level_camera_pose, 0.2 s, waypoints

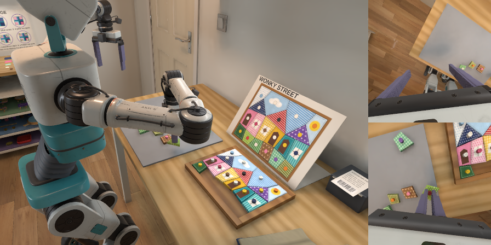R -40 599 865, 0 100 0, 11 0 -99, 12. L -356 406 1211, 0 100 0, 92 0 -40, 128. Base. Camera 1451, 0 52 86, 100 0 0
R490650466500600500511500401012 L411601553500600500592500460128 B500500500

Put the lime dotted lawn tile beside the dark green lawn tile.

R492649464500600500527500404000
